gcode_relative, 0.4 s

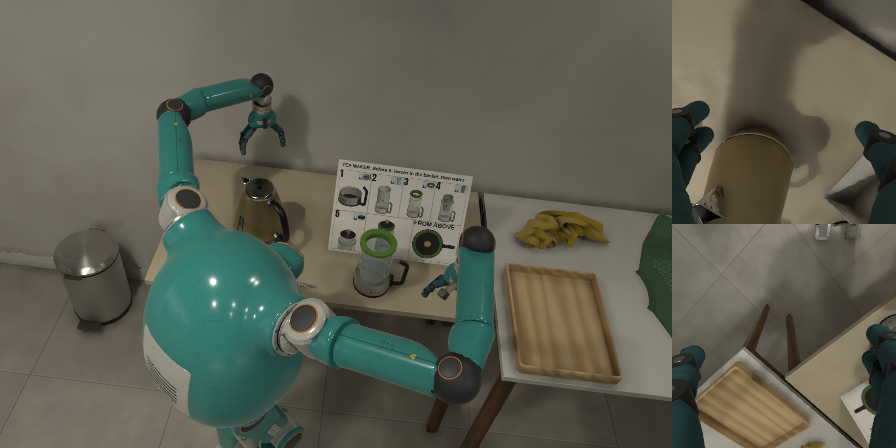R 341 -381 336, 0 0 -100, 0 100 0, 126, tips 0 -75 146, 12 74 147, -12 74 147. L 491 491 203, 0 0 -100, 90 -44 0, 118, tips 0 68 146, 12 -67 146, -12 -67 147. Base. Camera -496 -711 1469, 52 45 -72, 71 -70 7

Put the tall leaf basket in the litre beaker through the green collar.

T2 G91 G1 X-0.1 Y0.4 Z-0.3 A0.0 B0.0 C0.0 S117.9
M100 (base) 0.2 -4.5 0.8
